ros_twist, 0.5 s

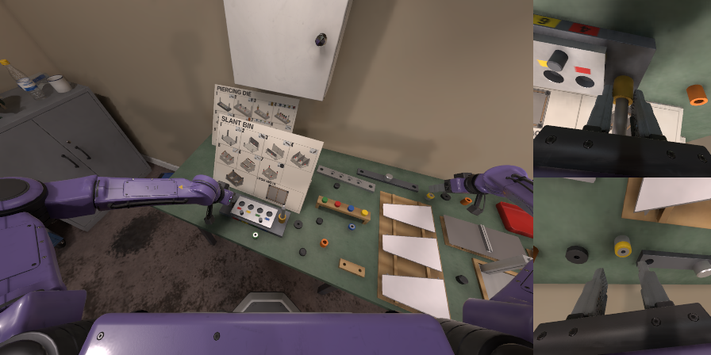R 540 -705 65, 47 -2 -88, 4 100 0, 44. L 508 149 52, 44 -18 -88, 38 92 0, 27. Base. Head 0 52. Camera 125 0 670, 62 0 -79, 0 -100 0

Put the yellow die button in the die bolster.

right_twist: {linear: {x: 0.000, y: 0.000, z: 0.000}, angular: {x: 0.00, y: 0.00, z: 0.00}}
right_gripper: {position: 0.044}
left_twist: {linear: {x: 0.001, y: 0.000, z: 0.006}, angular: {x: 0.00, y: 0.00, z: 0.00}}
left_gripper: {position: 0.042}
cmd_vel: {linear: {x: 0.000, y: 0.000}, angular: {z: 0.000}}
head: {pan: 0.00, tilt: 0.00}
